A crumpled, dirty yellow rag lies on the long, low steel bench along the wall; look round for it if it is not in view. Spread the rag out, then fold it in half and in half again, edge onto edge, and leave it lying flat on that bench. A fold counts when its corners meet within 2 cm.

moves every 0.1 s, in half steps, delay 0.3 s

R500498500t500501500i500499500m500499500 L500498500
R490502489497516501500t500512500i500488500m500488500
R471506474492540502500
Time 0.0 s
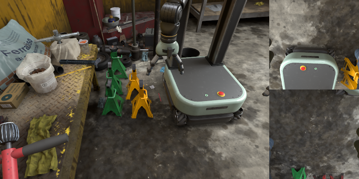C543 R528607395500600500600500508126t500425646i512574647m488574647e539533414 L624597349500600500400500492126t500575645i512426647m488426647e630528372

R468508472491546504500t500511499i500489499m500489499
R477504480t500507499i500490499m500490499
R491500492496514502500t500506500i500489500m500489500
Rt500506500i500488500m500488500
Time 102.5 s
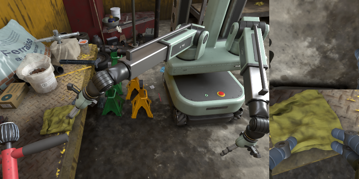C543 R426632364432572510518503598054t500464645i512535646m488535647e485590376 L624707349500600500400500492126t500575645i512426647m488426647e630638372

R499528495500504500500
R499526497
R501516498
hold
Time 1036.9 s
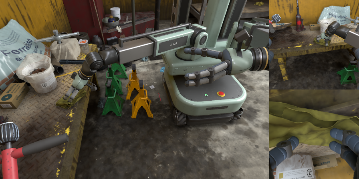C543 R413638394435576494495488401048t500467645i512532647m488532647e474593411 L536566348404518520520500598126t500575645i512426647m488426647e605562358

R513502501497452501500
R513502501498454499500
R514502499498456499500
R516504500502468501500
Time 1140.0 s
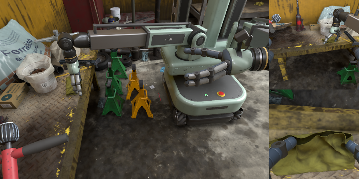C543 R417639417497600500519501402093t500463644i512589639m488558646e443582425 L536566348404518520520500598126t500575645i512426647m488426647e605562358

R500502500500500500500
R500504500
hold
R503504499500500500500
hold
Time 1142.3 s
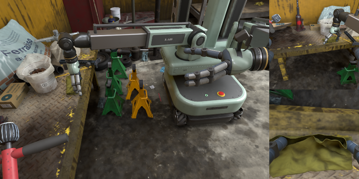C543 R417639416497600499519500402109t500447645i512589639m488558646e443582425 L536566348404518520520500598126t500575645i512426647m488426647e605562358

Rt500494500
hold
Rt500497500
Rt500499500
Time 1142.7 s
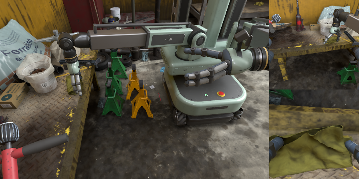C543 R417639417497600499519500402115t500441645i512589639m488558646e443582425 L536566348404518520520500598126t500575645i512426647m488426647e605562358

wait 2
R499502497502504501500t500501500
R495502497502510501500
R493502496502516501500
R491502495501518503500
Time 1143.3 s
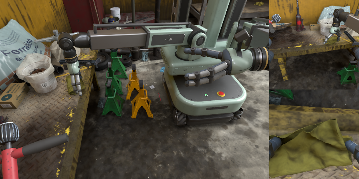C543 R417639417497600499519500402118t500438645i512589639m488558646e443582425 L536566348404518520520500598126t500575645i512426647m488426647e605562358

R491502495501518503500
R491502495501518503500
R491502495501518503500
R491502495501518503500
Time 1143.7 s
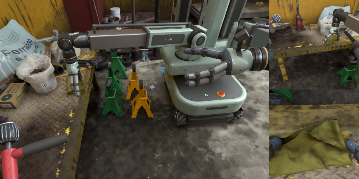C543 R416639416496600499511500401118t500439645i512589639m488558646e442582425 L536566348404518520520500598126t500575645i512426647m488426647e605562358

R491502495501518503500
R491502495502516501500
R496502495500512500500
R498502496500506500500
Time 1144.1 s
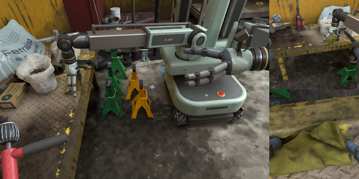C543 R414639415494600500500500400118t500439645i512589639m488558646e442582424 L536566348404518520520500598126t500575645i512426647m488426647e605562358

hold
hold
hold
R502498501492500502500
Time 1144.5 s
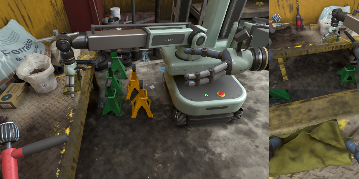C543 R413639415494600500494500400118t500439645i512589639m488558646e441582423 L536566348404518520520500598126t500575645i512426647m488426647e605562358

R501492503485500503500
R501488505477500503500
R501488505475500504500
R501488505472500504500
R502488504474500505500
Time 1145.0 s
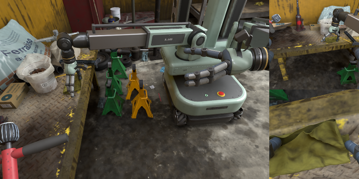C543 R414639415493600496494495400118t500438645i512589639m488558647e441582425 L536566348404518520520500598126t500575645i512426647m488426647e605562358

R505492503480492502500t500503501
R508496502487486502500t500505501
R511498502493480500500
R512500500496476500500t500505501
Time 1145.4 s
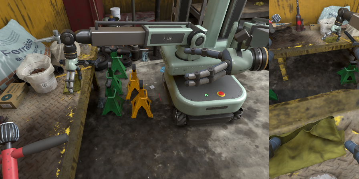C543 R414637415490598482495482402118t500438645i512589639m488558647e443581433 L536566348404518520520500598126t500575645i512426647m488426647e605562358

R513500501496476500500
R513500501496476500500t500502500
R513500501496476500500t500500499
R512500500496476500500t500498499
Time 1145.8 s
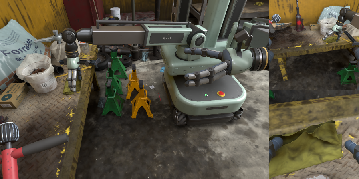C543 R415636416492597478506479402115t500441645i512589639m488558647e444580436 L536566348404518520520500598126t500575645i512426647m488426647e605562358

R509500501t500496499
Rt500495500
R502500501498496499500t500494500
R502500501t500494500
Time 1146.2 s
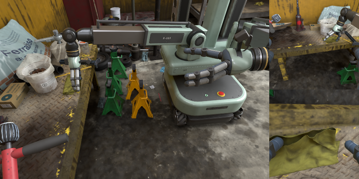C543 R417636416495597476519477405115t500441645i512589639m488558647e444581437 L536566348404518520520500598126t500575645i512426647m488426647e605562358

Rt500496501
Rt500499501
Rm500495500
Rt500497500m500491501
Rt500501500
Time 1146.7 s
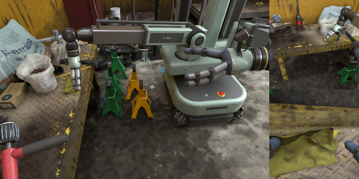C543 R418636416496597476522477405120t500437645i512589639m488558647e444580437 L536566348404518520520500598126t500575645i512426647m488426647e605562358

Rt500499499m500491500
Rt500498498m500491500
Rt500497498m500491500
Rt500499499m500492500
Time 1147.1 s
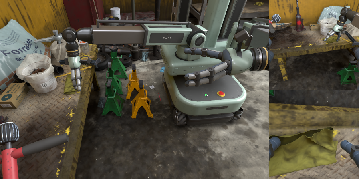C543 R418636416496597476522477405116t500437645i512589639m488550647e444580437 L536566348404518520520500598126t500575645i512426647m488426647e605562358

Rt500503500m500492500
Rt500506502m500492500
Rt500508503m500493500
Rt500505503m500493500
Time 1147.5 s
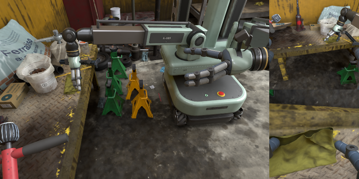C543 R418636416496597476522477405111t500436644i512589639m488540647e444581437 L536566348404518520520500598126t500575645i512426647m488426647e605562358

Rt500503503m500493500
Rt500499502m500494500
Rt500495501m500494500
Rt500491498m500494499
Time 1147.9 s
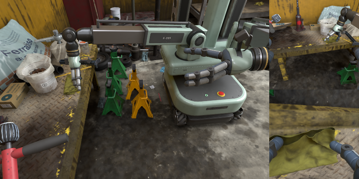C543 R418636416496597476522477405102t500441646i512589639m488532647e444580437 L536566348404518520520500598126t500575645i512426647m488426647e605562358

Rm500494499
hold
Rt500494497
Rt500495497
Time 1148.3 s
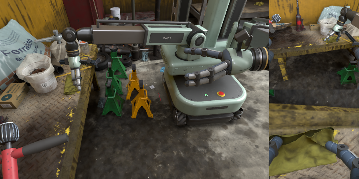C543 R418636416496597476522478405103t500437647i512589639m488525647e444580437 L536566348404518520520500598126t500575645i512426647m488426647e605562358

Rt500498498
Rt500503501
Rt500505502
Rt500505502
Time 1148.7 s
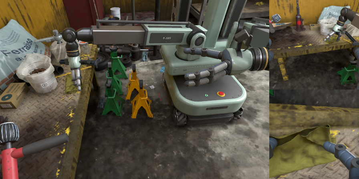C543 R418636416496597476522477405107t500431644i512589639m488522646e444580437 L536566348404518520520500598126t500575645i512426647m488426647e605562358

Rt500505502
Rt500506502
Rt500505502
Rt500505502
Rt500504502
Rt500503501
